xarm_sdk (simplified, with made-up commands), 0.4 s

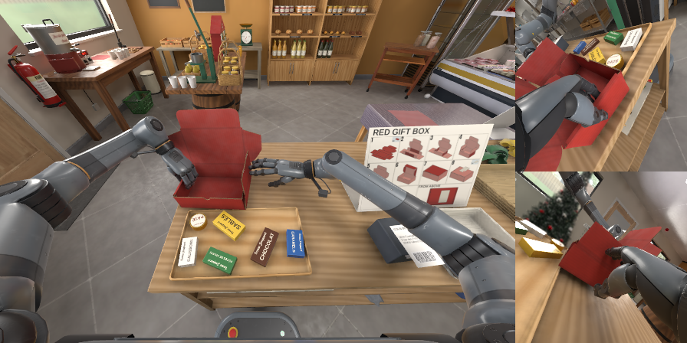R 542 -45 896, 10 56 -82, 15 81 57, 79, tips 17 39 123, 32 131 109, 6 138 114, -21 133 108. L 565 284 871, 0 5 -100, 48 88 4, 5, tips 17 -42 123, 26 -69 124, 6 -59 128, -13 -55 120. Base. Head 0 46. Camera 130 0 1381, 70 0 -72, 0 -100 0
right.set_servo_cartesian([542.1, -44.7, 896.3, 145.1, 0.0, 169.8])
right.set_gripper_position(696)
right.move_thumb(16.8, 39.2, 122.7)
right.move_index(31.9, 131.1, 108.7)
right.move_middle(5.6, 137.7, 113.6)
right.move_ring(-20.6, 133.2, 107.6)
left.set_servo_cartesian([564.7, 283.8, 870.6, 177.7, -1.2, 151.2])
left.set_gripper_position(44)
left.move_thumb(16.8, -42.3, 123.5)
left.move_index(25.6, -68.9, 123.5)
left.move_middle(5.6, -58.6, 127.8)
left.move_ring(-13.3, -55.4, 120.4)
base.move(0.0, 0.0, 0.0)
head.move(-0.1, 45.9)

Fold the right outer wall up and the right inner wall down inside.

right.set_servo_cartesian([552.4, -43.4, 896.5, 145.2, -0.1, 169.8])
right.set_gripper_position(741)
right.move_thumb(16.8, 38.2, 122.7)
right.move_index(32.8, 134.4, 105.4)
right.move_middle(5.6, 144.2, 110.6)
right.move_ring(-20.3, 132.7, 107.3)
left.set_servo_cartesian([567.6, 283.6, 869.5, 177.2, -1.3, 155.8])
left.set_gripper_position(0)
left.move_thumb(15.8, -75.7, 105.4)
left.move_index(25.6, -65.9, 122.9)
left.move_middle(5.6, -28.1, 109.4)
left.move_ring(-13.2, -55.6, 120.5)
base.move(0.1, 0.0, 0.0)
